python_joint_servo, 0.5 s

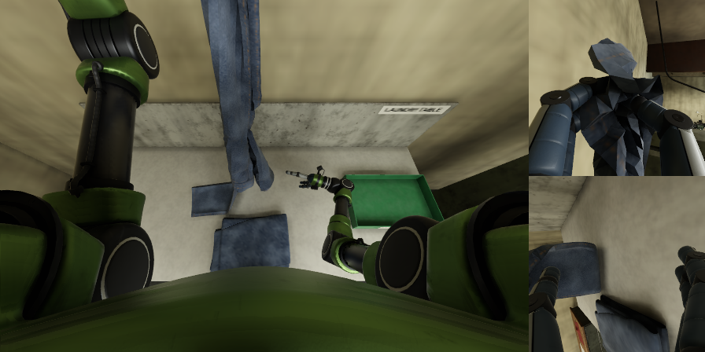R joints 24 4 65 93 -96 61, 508 -165 142, 35 74 -57, -9 -58 -81, 126, tips 0 -75 146, 12 74 147, -12 74 147. L joints 7 93 92 116 -64 72, 476 67 1260, 34 -77 53, -92 -40 0, 0, tips 0 8 142, 12 -10 145, -12 -8 144. Torso joints 819. Base. Head 0 63. Camera 99 0 984, 45 0 -89, 0 -100 0
right.servo_j([0.418, 0.070, 1.143, 1.616, -1.676, 1.072])
right.gripper.move(0.126)
right.move_thumb(0.000, -0.075, 0.146)
right.move_index(0.012, 0.074, 0.147)
right.move_middle(-0.012, 0.074, 0.147)
left.servo_j([0.125, 1.623, 1.601, 2.031, -1.114, 1.262])
left.gripper.move(0.000)
left.move_thumb(0.000, 0.008, 0.142)
left.move_index(0.012, -0.010, 0.145)
left.move_middle(-0.012, -0.008, 0.144)
torso.move(0.819)
base.move(0.000, 0.000, 0.000)
head.move(0.001, 1.099)

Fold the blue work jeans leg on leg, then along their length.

left.servo_j([0.123, 1.624, 1.601, 2.029, -1.111, 1.260])
left.move_thumb(0.000, -0.008, 0.133)
left.move_index(0.012, 0.004, 0.138)
left.move_middle(-0.012, 0.005, 0.138)
